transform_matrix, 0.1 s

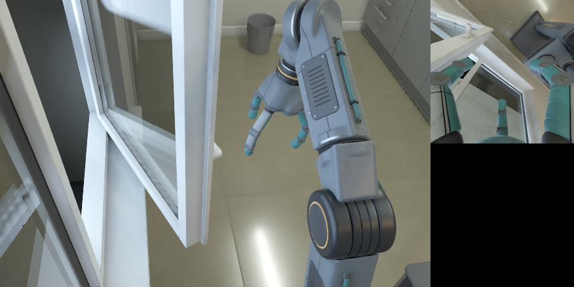R 106 -365 1403, 17 1 -99, -21 98 -3, 109, tips 0 -64 147, 53 31 147, -53 31 147. Camera 327 188 1989, -14 -67 -73, -99 15 5
matrix: -0.963 -0.213 0.166 0.106 -0.215 0.977 0.006 -0.365 -0.164 -0.030 -0.986 1.403; gripper: 0.109; thumb: 0.000 -0.064 0.147; index: 0.053 0.031 0.147; middle: -0.053 0.031 0.147

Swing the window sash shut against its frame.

matrix: -0.887 -0.354 0.295 0.099 -0.371 0.929 0.000 -0.402 -0.274 -0.109 -0.955 1.381; gripper: 0.100; thumb: 0.000 -0.057 0.147; index: 0.050 0.029 0.146; middle: -0.050 0.029 0.146
